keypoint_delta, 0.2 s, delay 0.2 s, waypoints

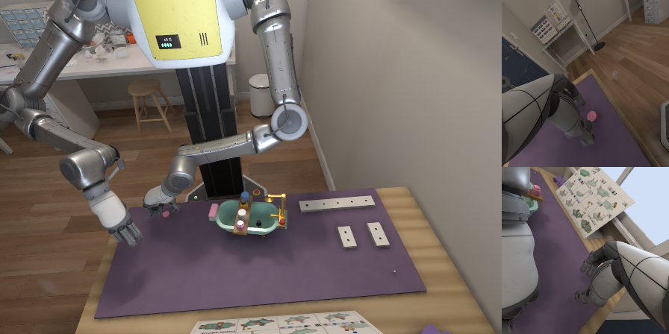R -383 660 388, 0 100 0, 62 0 -79, 39, tips 14 23 134, 26 78 135, 7 79 135, -11 44 71. L -343 742 516, -3 100 0, 100 3 6, 21, tips 15 -25 122, 17 -77 123, 7 -47 80, -11 -44 71. Base. Camera 780, -4 72 69, 100 5 0

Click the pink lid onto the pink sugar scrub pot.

R500500501498500502504499495t500500500m500500500r500500499 L500522502505500499496500500t500500500i500501500m500500499r500500500 B500500500
